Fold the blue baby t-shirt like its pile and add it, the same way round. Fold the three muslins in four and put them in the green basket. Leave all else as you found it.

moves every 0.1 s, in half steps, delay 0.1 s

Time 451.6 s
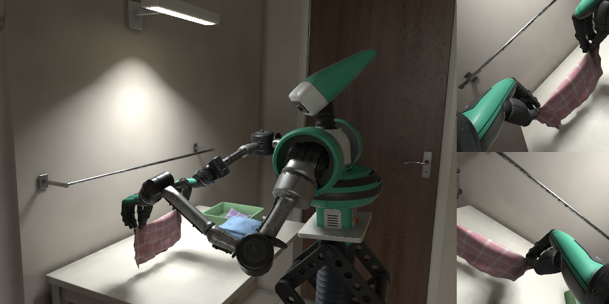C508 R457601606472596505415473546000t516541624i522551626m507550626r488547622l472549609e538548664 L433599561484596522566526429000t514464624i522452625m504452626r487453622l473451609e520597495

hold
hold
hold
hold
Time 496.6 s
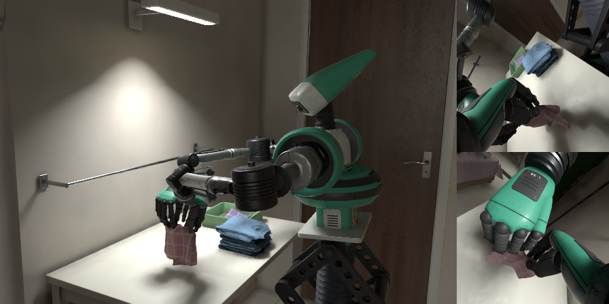C508 R458605572499600497453497412000t515536625i521551626m504550626r487547622l472549609e532553649 L476603563483597515453505412000t513463625i521446626m504450627r488453621l473451609e517547468

R502526504 L503526503
R502524504 L502524504
R503520505 L503522505
R505518507 L505518507
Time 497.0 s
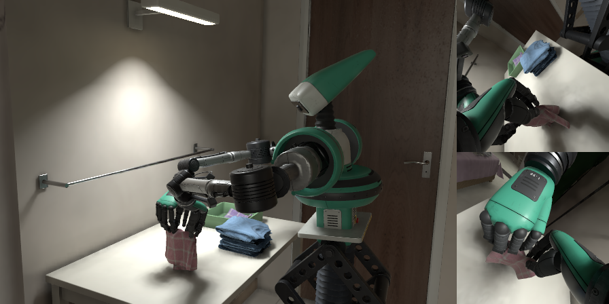C508 R458611573499600497453497412000t515536625i521551626m504550626r487547622l472549609e533557649 L476609563484598515453505412000t513463625i521446626m504450627r488453621l473451609e516548469

R505516510 L506516511
R506516511 L508514512
R506514511 L506514511
R503512508e502498507 L505514507
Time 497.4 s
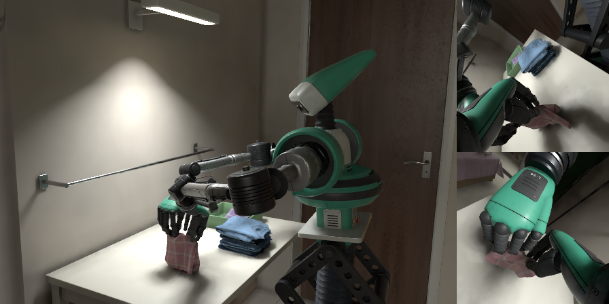C508 R459614575499600497453497412000t515536625i521551626m504550626r487547622l472549609e534558651 L478612565483597515453505412000t513463625i521446626m504450627r488453621l473451609e515550470

R500512503 L502512501
R498512496 L498512496
R496512489 L495512490
R495512488 L495512488
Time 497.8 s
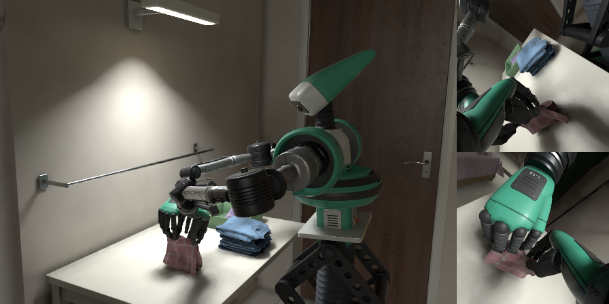C508 R460616575499600497453497412000t515536625i521551626m504550626r487547622l472549609e534558651 L478615566483597515453505412000t513463625i521446626m504450627r488453621l473451609e514550470

R492512488 L493512486
R493514486 L493514486
R493514486 L493516486
R493516486 L493516486
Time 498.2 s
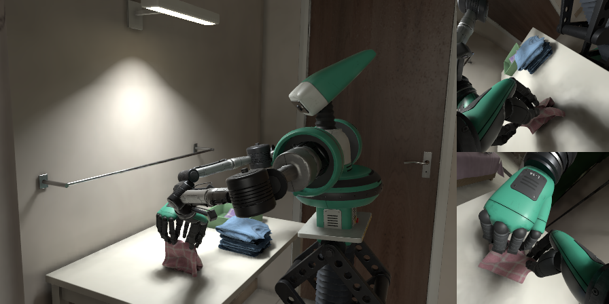C508 R458619573499600497453497412000t515536625i521551626m504550626r487547622l472549609e533560647 L476618563483597515453505412000t513463625i521446626m504450627r488453621l473451609e515550470

R494516489 L495516488
R495516490 L495516490
R498516496 L497518495
R500518497 L498518499
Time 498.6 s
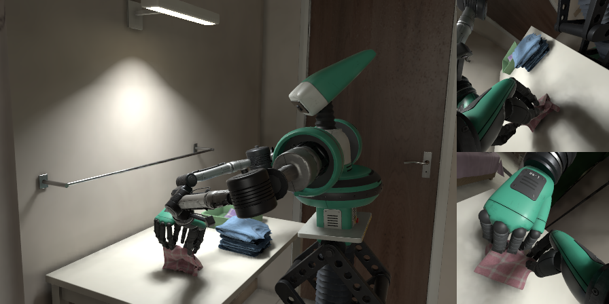C508 R457623570499600497453497412000t515536625i521551626m504550626r487547622l472549609e533562643 L475621561484597515453506412000t513463625i521446626m504450627r488453621l473451609e515551470

R500520500 L502520501
R500520500 L502520501
R502518501 L500518500
R502518501 L500516500
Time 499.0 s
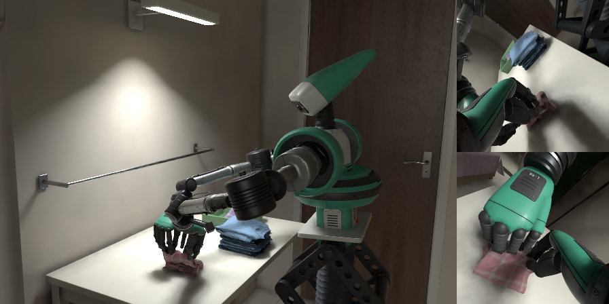C508 R457627570499600497453497412000t515536625i521551626m504550626r487547622l472549609e533565641 L475626561484597515453505412000t513463625i521446626m504450627r488453621l473451609e514552470

R500518503 L502516501
R502516504 L503516503
R503514505 L505516504
R503514505 L505514507
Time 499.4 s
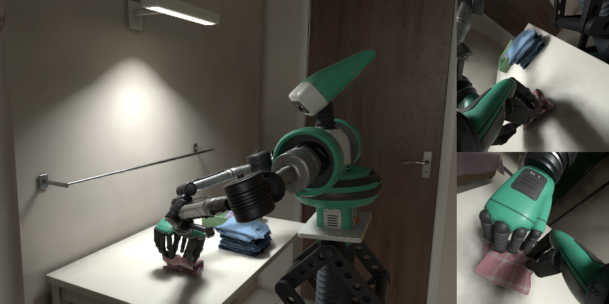C508 R457631570499600497453497412000t515536625i521551626m504550626r487547622l472549609e534566641 L475629561483597515453505412000t513463625i521446626m504450627r488453621l473451609e514553471

R502508504
hold
hold
hold
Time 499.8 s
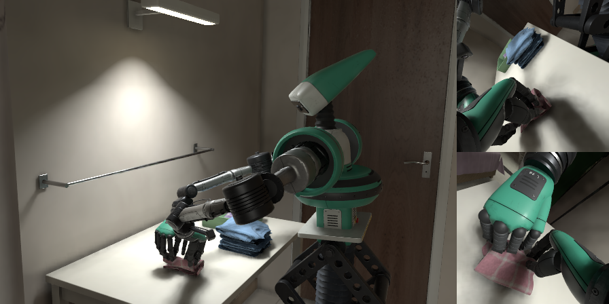C508 R457633571499600497453497412000t515536625i521551626m504550626r487547622l472549609e534567641 L475631562483597515453505412000t513463625i521446626m504450627r488453621l473451609e513554471

R502496504 L503496505
R505492510 L505492510
R508488515 L508490515
R511488518 L508488518
R511492520e502490528 L511490520
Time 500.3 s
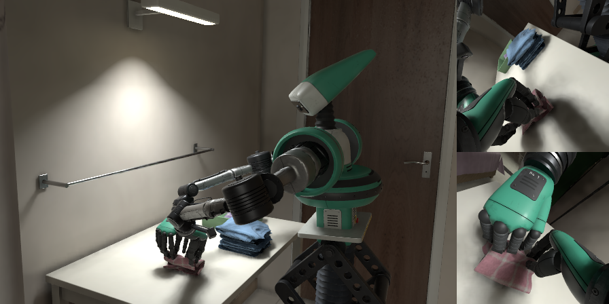C508 R458631573499600497453497412000t515536625i521551626m504550626r487547622l472549609e534567644 L476630563483597515453505412000t513463625i521446626m504450627r488453621l473451609e513554472

R512496523 L513494522
R513498525 L515498526
R515500529 L515500529
R516500530 L516500530
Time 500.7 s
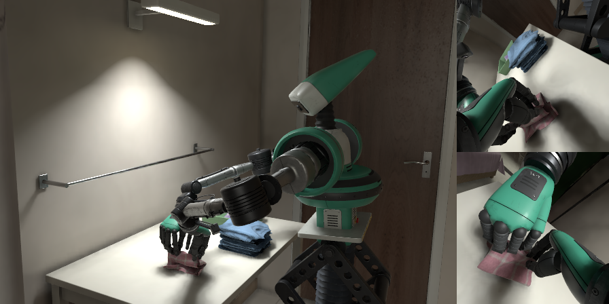C508 R461630577498600497453497412000t515536625i521551626m504550626r487547622l472549609e536565651 L479628568483597515453505412000t513463625i521446626m504450627r488453621l473451609e512556473

R516502530 L516502530
R516504527 L515504529
R515506526 L513504527
R512508523 L513508525
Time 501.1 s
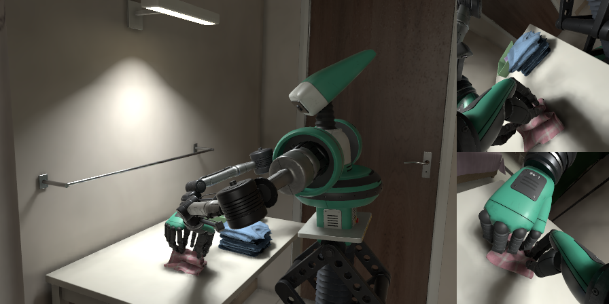C508 R464631583498600497453497412000t515536625i521551626m504550626r487547622l472549609e538566657 L482629574483598515453505412000t513463625i521446626m504450627r488453621l473451609e510559475

R510512522 L513512522
R510514519 L511516518
R508516518 L510514516e491506511
R508514512 L508514512
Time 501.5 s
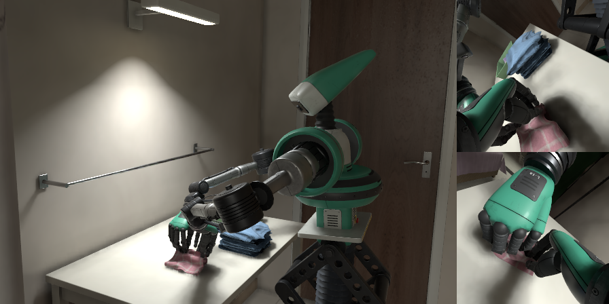C508 R466633588499600497453497412000t515536625i521551626m504550626r487547622l472549609e541567662 L484631579484598515453505412000t513463625i521446626m504450627r488453621l473451609e508561478

R506512511 L505510510
L503508505
hold
hold
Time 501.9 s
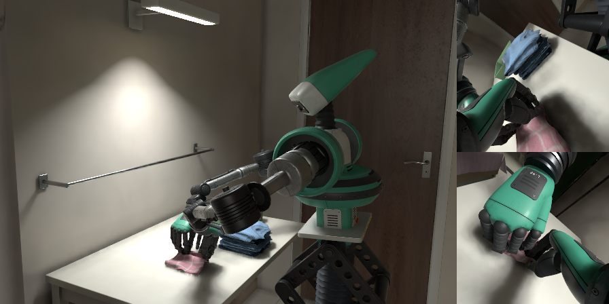C508 R468636590499600497453497412000t515536625i521551626m504550626r487547622l472549609e542568663 L486634581483598515453505412000t513463625i521446626m504450627r488453621l473451609e507563479

hold
R500500500
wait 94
Li499510496
Rt502514495i500495498m500499498r500505500l499504501 L502500501t503487495i499504498m500503498r499495501l498495501
Rt501500499i500509501m500511500r499517502l498515501 Lt502503499i500491500m500488500r499482502l497485502
Rt500487500i500517501m500517501r499526502l499522501 Lt502517500i500481500m500479499r498473500l499475501
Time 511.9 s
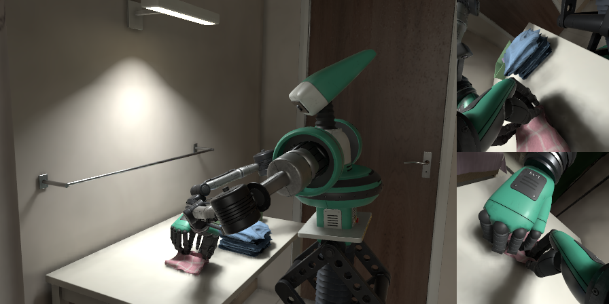C508 R468636590499600497453497412000t515536625i521552626m504551626r487548622l472550609e542568663 L486634581483597515453505412000t513463625i521446626m504449627r487452622l472450610e507563479

Rt500482501i500519500m500520500r500518500l501521499 Lt501521501i500482500m501477499r501480500l501477499
R502498501i500514499r501508498 Lt500516500i500486500r502491499
Rt500494500m500506499r501504498 Li500494500r501494499l502494498
Lr500496499l501498499
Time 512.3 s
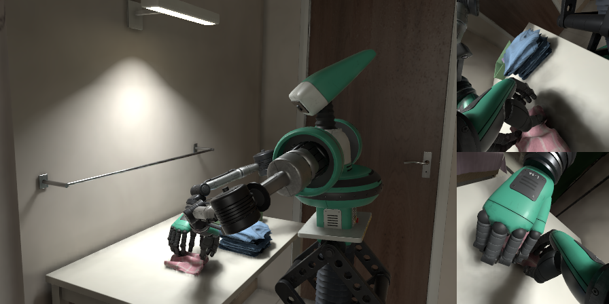C508 R468635590499600497453497412037t515521625i521572626m504573625r487571622l472575609e542568663 L486634581483598515453505412041t515481624i521425626m504425626r488427622l472423610e507563479

R500500500
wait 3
L502498501
R502500501
hold
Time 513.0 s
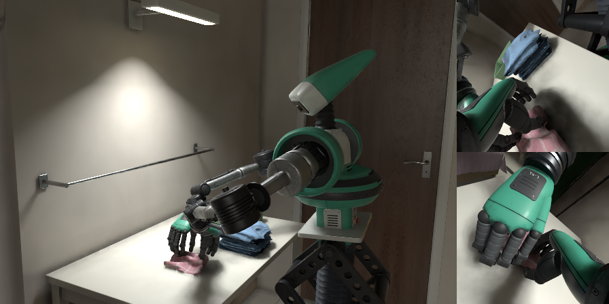C508 R468635590499600497453497412038t515520625i521573625m504573625r488574621l472575609e542568663 L486634581483598515453505412044t515483624i521424626m504424626r487423621l473422609e507563479

R502498501
L502498501
R500492500 L502494501
R500486500e496486505 L500488500
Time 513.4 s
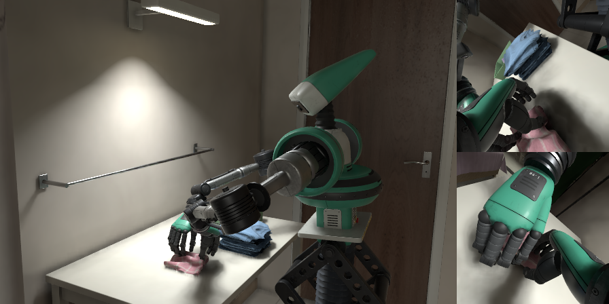C508 R468635590499600497453497412038t515520625i521573625m504573625r488574621l472575609e542568664 L486633581483598515453505412044t515483624i521424626m504424626r487423621l473422609e507563479

R500478500 L500478497
R501472498 L500470497
R500470497 L500470497
R498476496 L498474493
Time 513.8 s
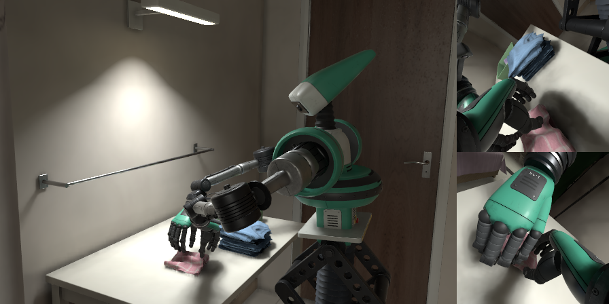C508 R468630590499600497453497412038t515520625i521573625m504573625r488574621l472575609e541565665 L486629581483597515453505412044t515483624i521424626m504424626r487423621l473422609e507561478

R491482489 L496476478500494500500
R485486481 L489480461503488500500
R479490476 L483484443503480500500
R475492470 L478486433504476501500
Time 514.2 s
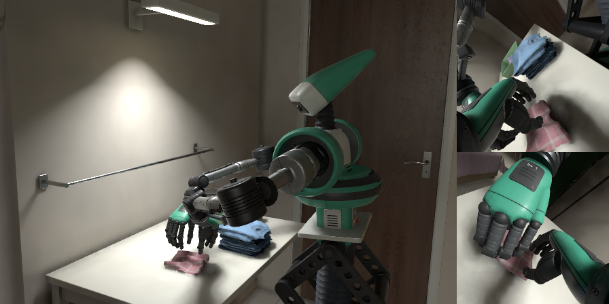C508 R465627588499600497453497412038t515520625i521573625m504573625r488574621l472575609e540564663 L484624575482597515458506409044t515483624i521424626m504424626r487423621l473422609e510557474

R475494470 L480488429506474500500
R476496473 L480492429506474500500
R479498479 L481496436503474500500
R483500483 L483498443503476500500
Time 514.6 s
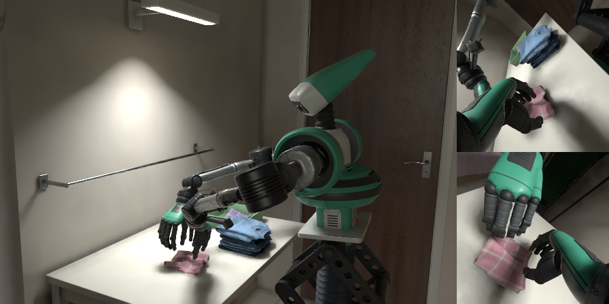C508 R460626582499600497453497412038t515520625i521573625m504573625r488574621l472575609e537564655 L479622561480597515476510403044t515483624i521424626m504424626r487423621l473422609e520546466

R486504485 L487500448506476500500
R488506487 L488500450506476500500
R488510487 L490500451506476500500
R489510491 L490500454504478501500
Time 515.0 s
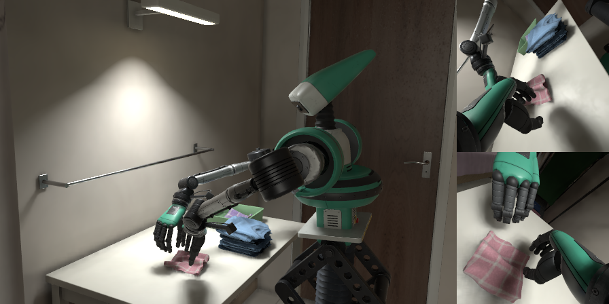C508 R457627579499600497453497412038t515520625i521573625m504573625r488574621l472575609e535565648 L476622549477596515495514401044t515483624i521424626m504424626r487423621l473422609e529537462

R492512491 L490500460504478501500
R491510492 L492500464504480501500
R492510493 L494500468504482501500
R494510495 L494500471503482500500
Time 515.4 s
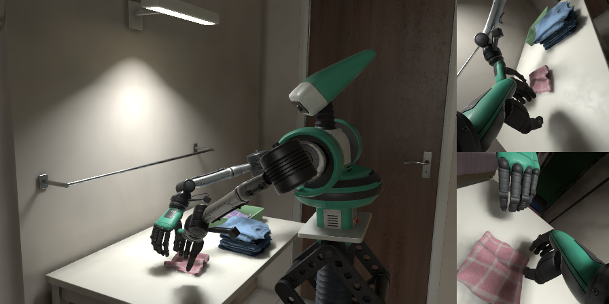C508 R455630577499600497453497412038t515520625i521573625m504573625r488574621l472575609e534566644 L474622541474596514510517402044t515483624i521424626m504424626r487423621l473422609e535533461

L497500482503488500500
hold
hold
hold
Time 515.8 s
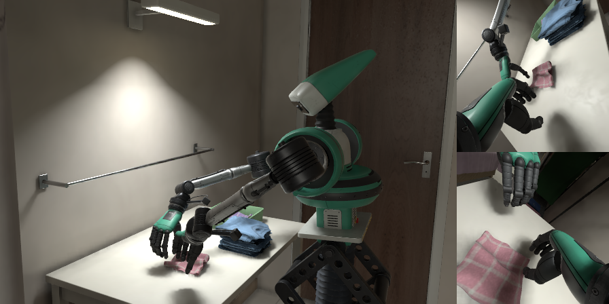C508 R455631576499600497453497412038t515520625i521573625m504573625r488574621l472575609e534567643 L473622539474595514515519403044t515483624i521424626m504424626r487423621l473422609e537533460

R498504499t500502500i500499500r500497500l500498500
R498506496t500507499i500497500m500499500
R500510494t500503500m500498500r500498500
R500512494501500498500t500505499
R500514494t500498500
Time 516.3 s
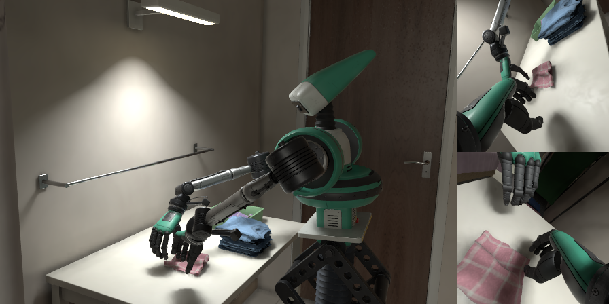C508 R454633576499600497453497412032t515525624i521571625m504571625r488571621l472573609e534568640 L473622539474595514515519403044t515483624i521424626m504424626r487423621l473422609e537533460

R498514496503500500500t500498500
R498516496
R498518496
R498518499
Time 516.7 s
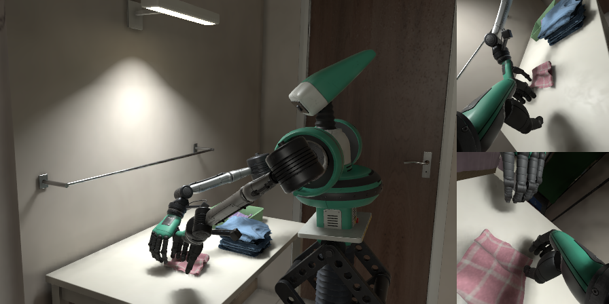C508 R454635575499600499453499412032t515523624i521570625m504571625r488571621l472573609e534568638 L473622539474595514515518403044t515483624i521424626m504424626r487423621l473422609e537533460

R500516500
R500514500
R500514500
R500512500501500498500
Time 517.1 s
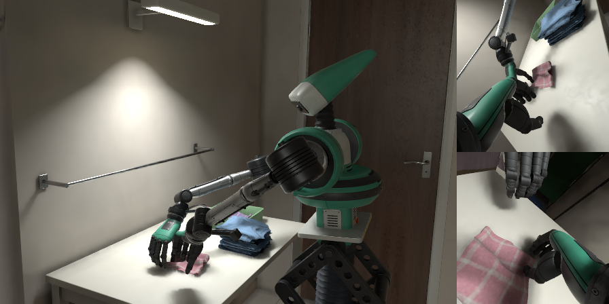C508 R454639575499600499453499412033t515523624i521570625m504571625r488571621l472573609e534570636 L473622539474595514515518403044t515483624i521424626m504424626r487423621l473422609e537533460

R500512500
L498500499
hold
hold
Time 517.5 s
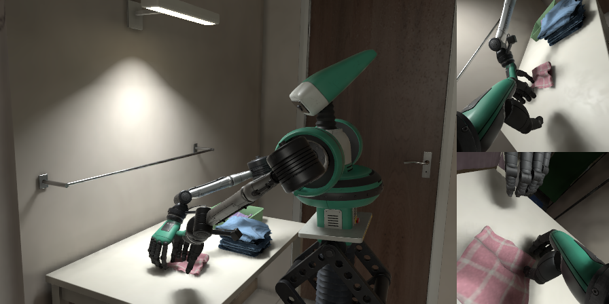C508 R454640574500600500453500412033t514522624i521570625m504571625r488571621l472573609e534570633 L474622539474595514515519403044t515483624i521424626m504424626r487423621l473422609e537533460

Rt501501501
Rt500502501i500497500m500498500r500498500l500497500
Rt500504500i500495500m500495500r500495500l500495500
R502510501t500505500i500495500l500495500
Rt500506500i500495500m500495500r500495500l500495500
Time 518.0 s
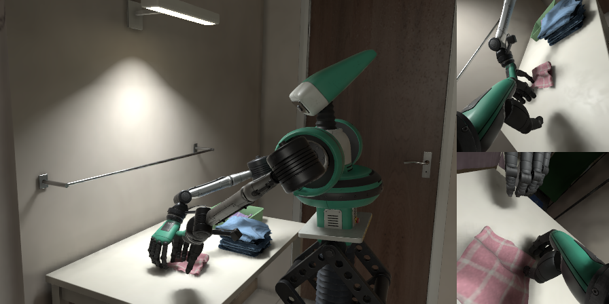C508 R454639574500600500453500412031t515523625i521568625m504569625r488569621l472571609e534570633 L474622538474595514515519403044t515483624i521424626m504424626r487423621l473422609e537533460

Rt501501500i500495500m500495500r500495500l500495500
Ri500495500m500495500r500495500l500495500
Ri500494500m500495500r500495500l500495500
Ri500494500m500495500r500495500l500495500
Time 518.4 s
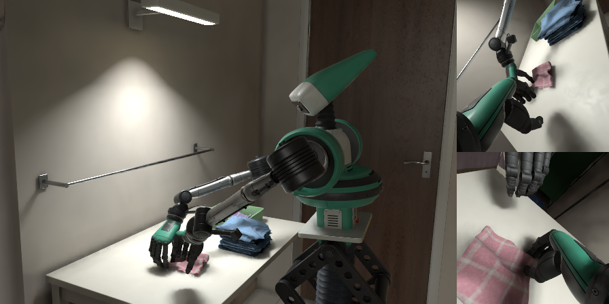C508 R454639575500600500453500412023t514524625i521561626m504562625r488562621l472564609e534570634 L474622539474595514515519403044t515483624i521424626m504424626r487423621l473422609e537533460

Ri500494500m500495500r500495500l500495500
Ri500494500m500495500r500495500l500495500
Ri500494500m500495500r500495500l500495500
Ri500493499m500495500r500495500l500495500
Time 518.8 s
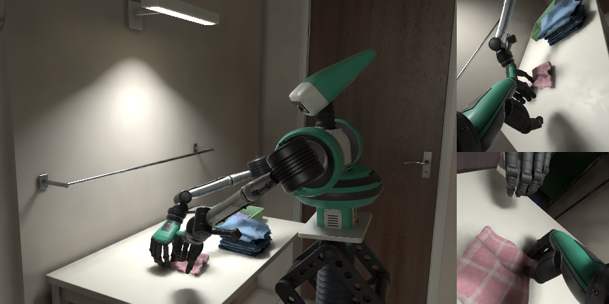C508 R454639574500600500453500412016t515523624i521553626m504555625r488555622l472557609e534570634 L474622538474595514515519403044t515483624i521424626m504424626r487423621l473422609e537533460

Ri500494498m500495500r500495500l500495500
Rm500495500r500495500l500495500
Rt501505500m500499500r500495500l500496500
Rt501512499i500499500m500498499
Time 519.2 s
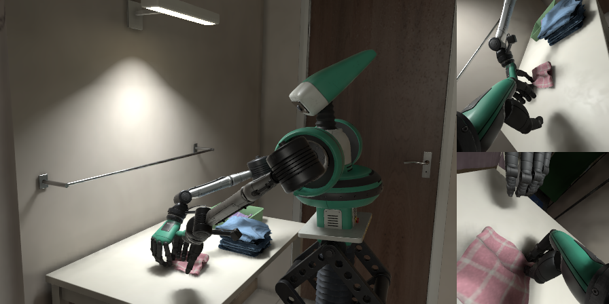C508 R454639574500600500453500412009t514523624i521544623m504550626r487550622l472552609e534570634 L474622538474595514515519403044t515483624i521424626m504424626r487423621l473422609e537533460

Rt502518497i500498499m500497498
Rt502519495i500496498m500496498
Rt502517496m501496499
hold
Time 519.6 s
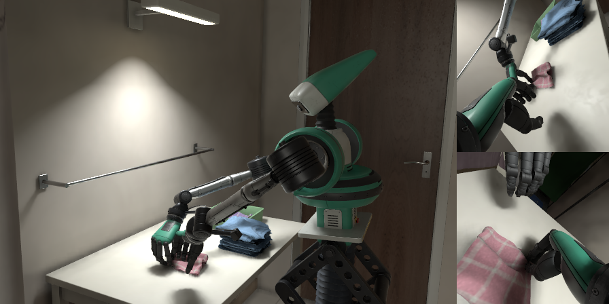C508 R454640575500600500453500412000t515531624i521544623m504547624r487547622l472549609e534570634 L474622539474595514515518403044t515483624i521424626m504424626r487423621l473422609e537533460

Ri498495498
Rm500496499
Rt501514495m500496498
hold
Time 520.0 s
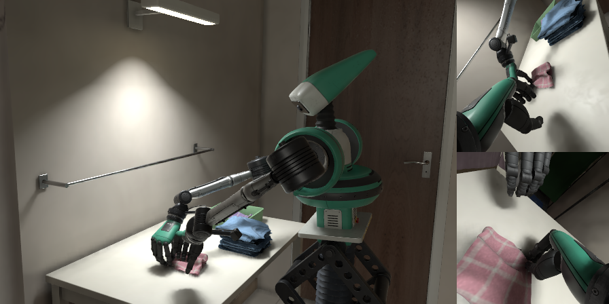C508 R454640574500600500453500412000t515532624i521545624m505546625r487547622l472549609e534570634 L474622538474595514515519403044t515483624i521424626m504424626r487423621l473422609e537533460

R500506503
R500504503t502514496
R500500503t502514496
R502496501e498492509
R502492501e498490511
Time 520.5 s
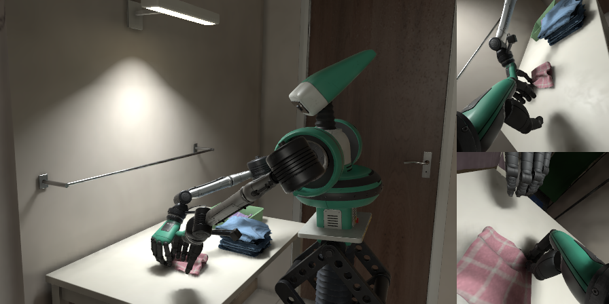C508 R454639575500600500453500412000t515533624i521546624m505546624r487547622l472549609e534570635 L473622538474595514515519403044t515483624i521424626m504424626r487423621l473422609e537533460

R502488501e499492510
R500484503
R500480503
R502480504
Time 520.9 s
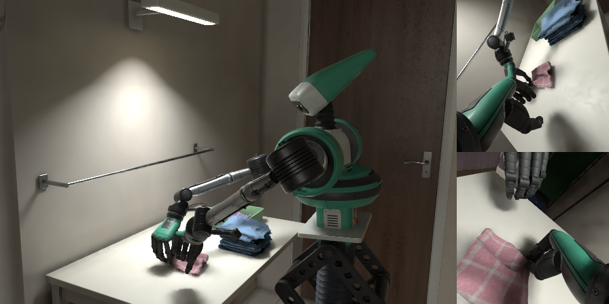C508 R454637575500600499453500412000t515533624i521546624m505545624r487547622l472549609e534568636 L473622538474595514515519403044t515483624i521424626m504424626r487423621l473422609e537533460

R502478504
R503474505
R503472508
R504472511
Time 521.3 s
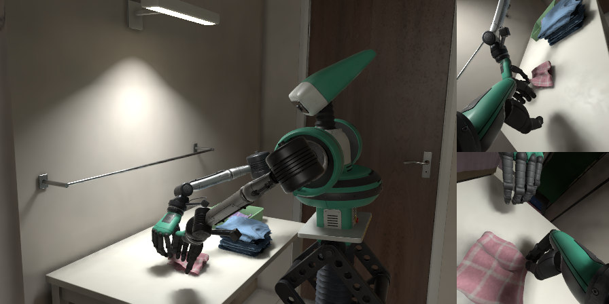C508 R454632576500600500453500412000t515533624i521546624m505545624r487547622l472549609e534566640 L473622538474595514515519403044t515483624i521424626m504424626r487423621l473422609e537533460

R502472513
R504472511
R505476510
R503480508
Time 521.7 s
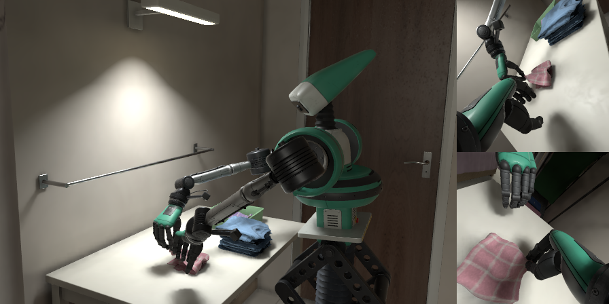C508 R455626578500600499453499412000t515533624i521546624m505545624r487547622l472549609e534564644 L473622538474595514515519403044t515483624i521424626m504424626r487423621l473422609e537533460

R502482507
hold
R500496503
hold
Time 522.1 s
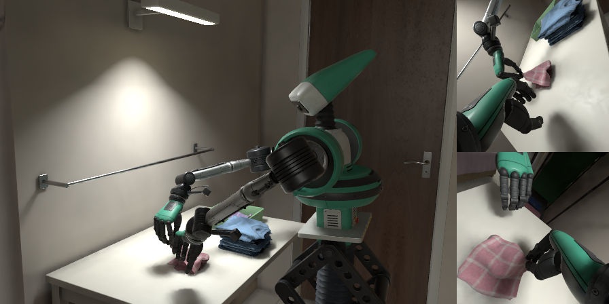C508 R455623579500600499453499412000t515533624i521546624m505545624r487547622l472549609e534562647 L473622538474595514515519403044t515483624i521424626m504424626r487423621l473422609e537533460

R500500500
R501500498500502500500
R504498501500506500500
R509496505499512502500e503488527
R513494506496518502500
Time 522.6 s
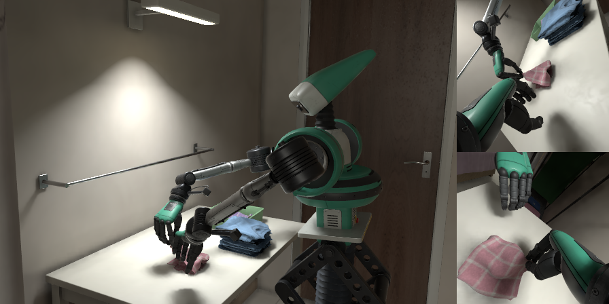C508 R456623580500600499450499413000t515533624i521546624m505545624r487547622l472549609e534561649 L473622538474595514515519403044t515483624i521424626m504424626r487423621l473422609e537533460

R516494506496522502500
R518496507497524500500
R518496507497524500500i499493497
R519496509496526502500
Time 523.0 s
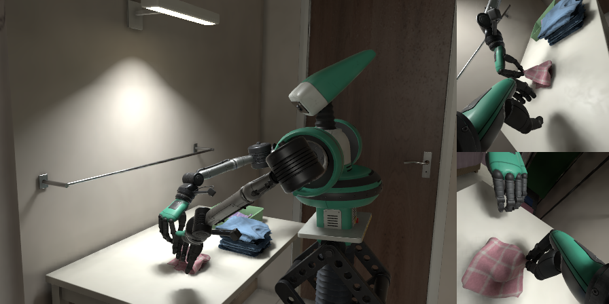C508 R459622581499600497439497421000t515533624i521546624m505545624r487547622l472549609e535559655 L473622539474595514515519403044t515483624i521424626m504424626r487423621l473422609e537533460

R522496508496530502500
R523496510496532502500
R523498510496534502500e509484524
R525498511496534502500e510490522
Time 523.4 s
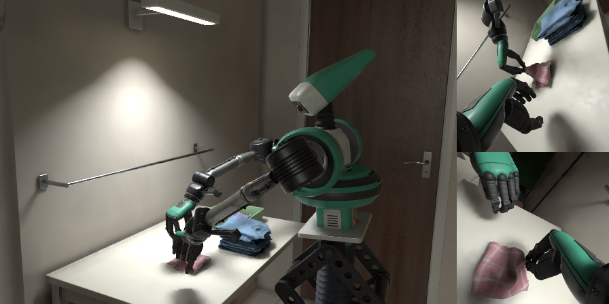C508 R463622583496600495422494438000t515533624i522546624m505545624r487547622l472549609e538555663 L473622538474595514515519403044t515483624i521424626m504424626r487423621l473422609e537533460

R526500510494534500500e511500520
R526500510494536500500
R526502510497538500500
R525504511499538502500
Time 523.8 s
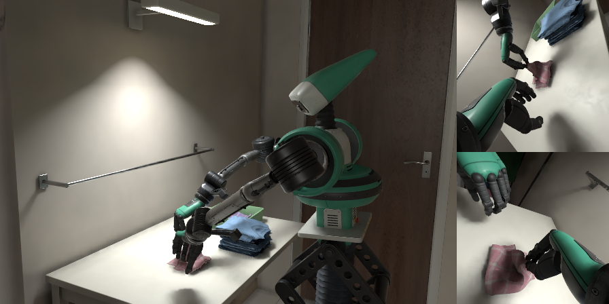C508 R468622584494600493410491457000t515533624i522546624m505545624r487547622l472549609e540555666 L473622538474595514515519403044t515483624i521424626m504424626r487423621l473422609e537533460

R525504511497536503500
R526506510497534503500
R525508508497534503500
R523508510500532503500e500516494
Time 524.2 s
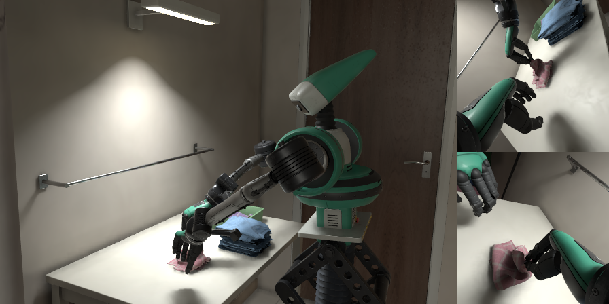C508 R473622587490599493402489482000t515533624i522546624m505545624r487547622l472549609e542560668 L473622538474595514515519403044t515483624i521424626m504424626r487423621l473422609e537533460

R522510508500530503500e498512493
R520510507500528503500
R520510507500528503500
R518510507502524501500
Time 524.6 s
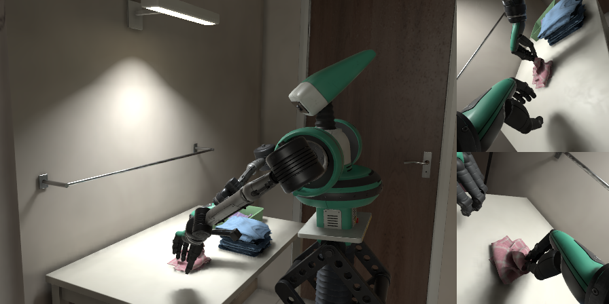C508 R478624588486599495401487504000t515533624i522546624m505545624r487547622l472549609e543564667 L473622538474595514515519403044t515483624i521424626m504424626r487423621l473422609e537533460

R516510506502522501500
R514508505502518501500
R513506503499514502500
R506502502499508502500
